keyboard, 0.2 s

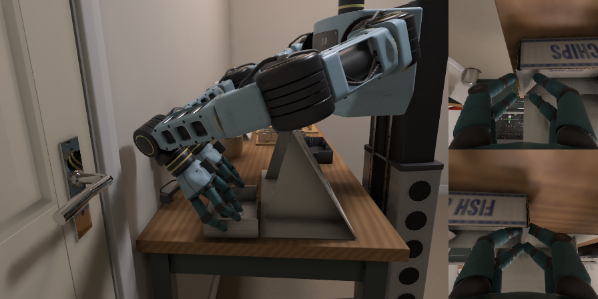R 14 319 781, 63 77 -2, 3 0 100, 2, tips 18 -8 129, 19 10 130, -19 6 130, -19 -5 129. L -2 310 605, 63 77 -9, 14 0 99, 26, tips 19 23 131, 19 -19 131, -19 -18 131, -19 18 131. Base. Camera 359, -1 27 96, 100 4 0

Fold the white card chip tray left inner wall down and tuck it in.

R> x2 L> d6 f2 s1 l3
